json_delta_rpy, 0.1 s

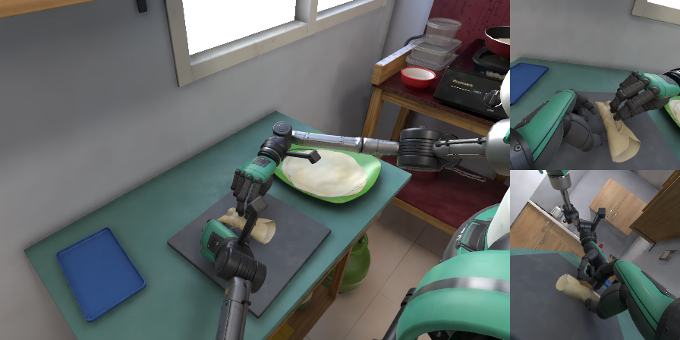R 511 34 43, -15 62 -77, -18 75 64, 25, tips 15 27 124, 24 67 125, 6 67 125, -10 40 66, -21 39 59. L 496 93 36, 16 -69 -71, -97 -23 0, 24, tips 15 -19 125, 15 -74 125, 6 -43 74, -10 -40 66, -22 -39 60. Base. Camera 150 411 611, 51 -57 -65, -74 -67 0

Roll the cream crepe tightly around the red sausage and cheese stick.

{"right": {"position": {"x": -0.1, "y": 1.2, "z": 0.4}, "rotation": {"roll": -1.8, "pitch": -0.5, "yaw": 0.0}, "grip": 0.31, "thumb": {"thumb_x": -0.1, "thumb_y": -1.2, "thumb_z": 0.0}, "index": {"index_x": 0.0, "index_y": 1.3, "index_z": 0.0}, "middle": {"middle_x": 0.0, "middle_y": 1.8, "middle_z": 0.0}}, "left": {"position": {"x": 0.7, "y": 2.1, "z": -0.6}}}
